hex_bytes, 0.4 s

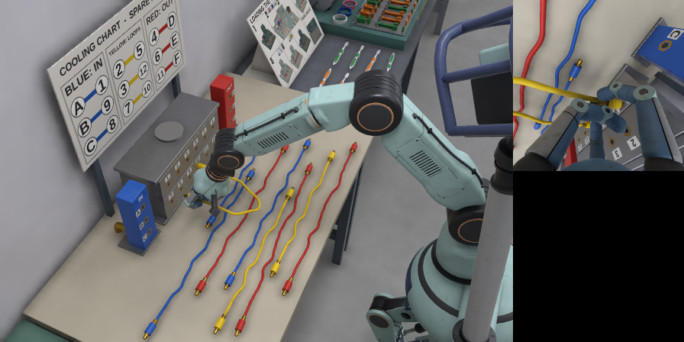R -158 1063 906, -36 92 15, -85 -39 36, 16, tips 0 28 102, 10 1 131, -10 1 131. Base. Camera 2014, -1 72 69, 100 1 0

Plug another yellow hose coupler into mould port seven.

7F1833A6E8657E3857FD8800800800800800800800800800800800800
